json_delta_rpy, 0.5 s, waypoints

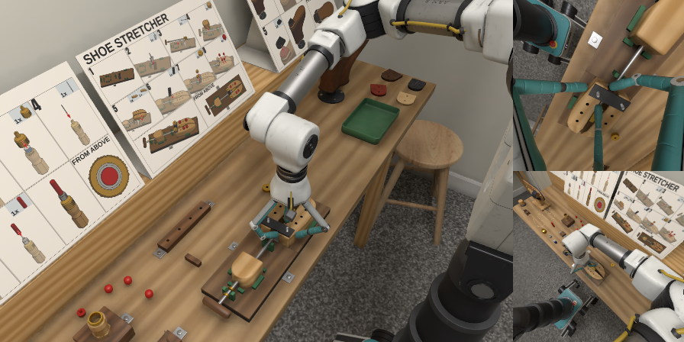R 376 -18 31, 0 0 -100, 100 -6 0, 43, tips 0 -28 167, 25 14 168, -25 14 167. Base. Camera 125 551 835, 36 -62 -69, -87 -50 0

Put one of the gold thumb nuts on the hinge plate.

{"arm": {"position": {"x": -0.8, "y": -0.9, "z": 50.1}, "thumb": {"thumb_x": 0.0, "thumb_y": -0.2, "thumb_z": 0.1}, "index": {"index_x": 0.7, "index_y": -0.1, "index_z": -0.1}, "middle": {"middle_x": -0.1, "middle_y": 0.1, "middle_z": -0.1}}}
